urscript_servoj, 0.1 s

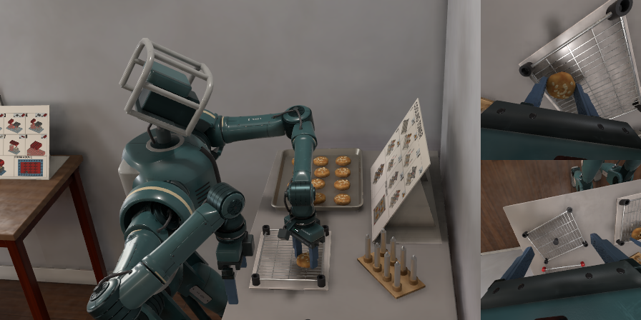R joints 38 93 -4 130 -65 114 -136, 266 -364 234, 0 0 -100, 0 100 0, 110. L joints 96 5 -101 94 -85 79 -46, 385 -60 52, 0 0 -100, -71 71 0, 52. Torso joints 356. Base. Camera 539 -1399 1127, -19 85 -49, 98 16 -11
servoj([0.6580, 1.6151, -0.0688, 2.2610, -1.1410, 1.9895, -2.3748]) # right
rq_move(0) # right
servoj([1.6669, 0.0803, -1.7685, 1.6484, -1.4845, 1.3750, -0.8064]) # left
rq_move(134) # left
set_torso([0.356])
set_base([0.000, 0.000, 0.0000])

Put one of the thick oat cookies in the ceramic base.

servoj([1.6567, 0.0818, -1.7772, 1.6478, -1.4979, 1.3639, -0.8071]) # left
rq_move(137) # left
